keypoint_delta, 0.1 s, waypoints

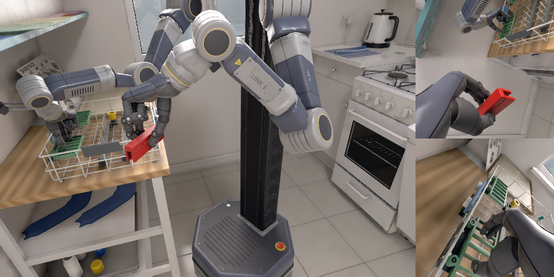R -501 404 735, 0 100 1, -27 -1 96, 46, tips 15 16 124, 24 78 125, 6 78 125, -10 43 56, -22 42 51. L -141 249 446, -23 93 -28, 92 11 -38, 15, tips 16 -31 124, 25 -59 126, 6 -61 125, -10 -43 56, -22 -41 51. Base. Camera 1328, -3 50 87, 100 6 0

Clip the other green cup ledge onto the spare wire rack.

R498491500500500495498500504t500500500m500499500r500499502l500499503 L499500499490498507515502496t503478492i497514495m499507497r500500500l501500500 B500500500
